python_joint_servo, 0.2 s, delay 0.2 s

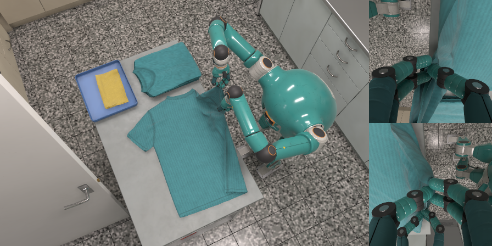R joints 145 96 -68 119 -46 104 69, 345 -234 233, 2 17 -98, -100 5 -1, 0, tips 0 -5 143, 12 6 145, -12 6 145. L joints 142 31 -65 91 113 -94 -87, 376 -123 185, -1 -17 -99, 100 -6 0, 0, tips 0 4 142, 12 -6 145, -12 -6 144. Torso joints 342. Base. Camera 923 477 1794, -18 -36 -92, -88 47 -1
right.servo_j([2.538, 1.675, -1.195, 2.079, -0.800, 1.817, 1.204])
right.gripper.move(0.000)
right.move_thumb(0.000, -0.005, 0.143)
right.move_index(0.012, 0.006, 0.145)
right.move_middle(-0.012, 0.006, 0.145)
left.servo_j([2.472, 0.540, -1.128, 1.581, 1.980, -1.634, -1.519])
left.gripper.move(0.000)
left.move_thumb(0.000, 0.004, 0.142)
left.move_index(0.012, -0.006, 0.145)
left.move_middle(-0.012, -0.006, 0.144)
torso.move(0.342)
base.move(0.000, 0.000, 0.000)

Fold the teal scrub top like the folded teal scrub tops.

right.servo_j([2.546, 1.681, -1.189, 2.090, -0.792, 1.818, 1.215])
right.move_thumb(0.000, 0.006, 0.137)
right.move_index(0.012, -0.003, 0.141)
right.move_middle(-0.012, -0.003, 0.141)
left.servo_j([2.477, 0.542, -1.125, 1.594, 1.983, -1.633, -1.506])
left.move_thumb(0.000, -0.005, 0.137)
left.move_index(0.012, 0.003, 0.141)
left.move_middle(-0.012, 0.002, 0.141)
base.move(0.070, -0.006, 0.001)
